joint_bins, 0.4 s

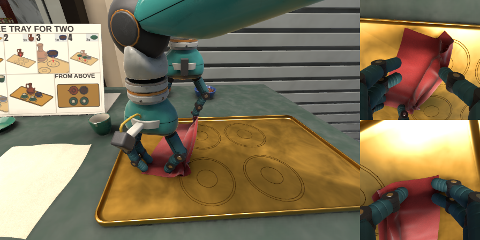R joints 95 10 -91 78 88 -71 -1, 386 118 21, 0 0 -100, 4 100 0, 31, tips 0 -25 145, 12 23 146, -12 23 146. L joints 91 39 -85 78 -88 76 -15, 522 96 74, 0 0 -100, 30 -95 0, 50, tips 0 34 146, 12 -33 147, -12 -33 147. Torso joints 480. Base. Head 14 32. Camera 195 21 257, 82 20 -53, 24 -97 0

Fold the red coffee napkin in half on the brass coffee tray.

128 128 128 128 128 128 128 69 128 128 128 128 129 128 128 129 129 128 127 128 126 128 128 127 101 128 128 128 128 128 128 128 128 128 128 128 128 128 128 128
